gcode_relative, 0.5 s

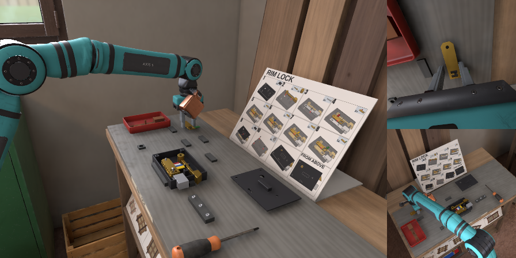R 857 244 39, -1 0 -100, 100 3 -1, 34. Camera 464 -708 478, 37 84 -41, 92 -40 0

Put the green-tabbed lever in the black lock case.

G91 G1 X1.8 Y0.7 Z0.0 A0.1 B-0.5 C0.0 S37.4
